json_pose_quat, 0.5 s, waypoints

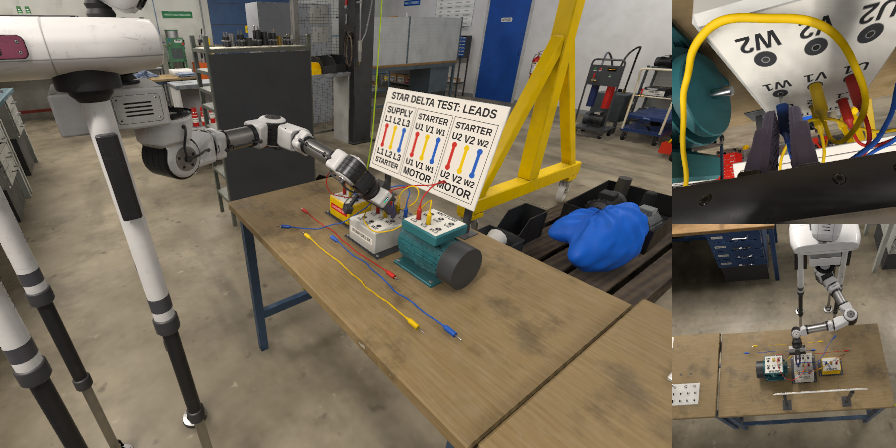R 788 -220 116, 67 0 -74, 0 100 0, 11. Base. Camera 96 -963 610, 49 74 -47, 83 -55 -1
{"arm": {"position": [0.788, -0.220, 0.116], "rotation": [0.361, 0.000, 0.933, -0.001], "gripper": 0.011}, "base": [0.000, 0.000, 0.000]}

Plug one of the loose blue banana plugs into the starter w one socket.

{"arm": {"position": [0.786, -0.221, 0.102], "rotation": [0.360, 0.000, 0.933, -0.002], "gripper": 0.000}}
